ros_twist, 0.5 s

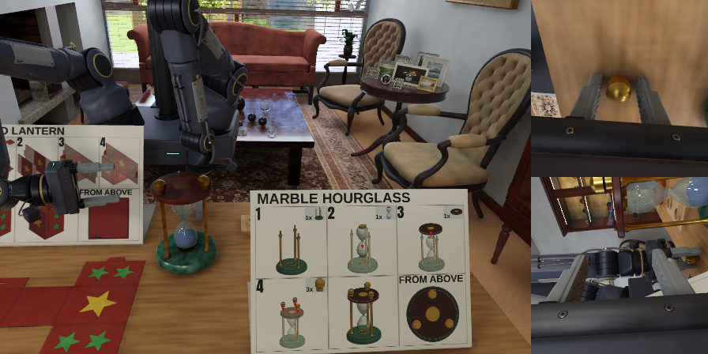R 474 -9 194, -29 96 0, 0 -1 -100, 70. L 299 156 14, 0 0 -100, 100 0 0, 38. Base. Camera 1221 332 615, -89 0 -46, -2 100 3

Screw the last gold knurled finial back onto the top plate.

right_twist: {linear: {x: 0.000, y: 0.000, z: 0.000}, angular: {x: 0.00, y: 0.00, z: 0.00}}
right_gripper: {position: 0.070}
left_twist: {linear: {x: -0.001, y: 0.000, z: 0.000}, angular: {x: 0.00, y: 0.00, z: 0.00}}
left_gripper: {position: 0.000}
cmd_vel: {linear: {x: 0.000, y: 0.000}, angular: {z: 0.000}}
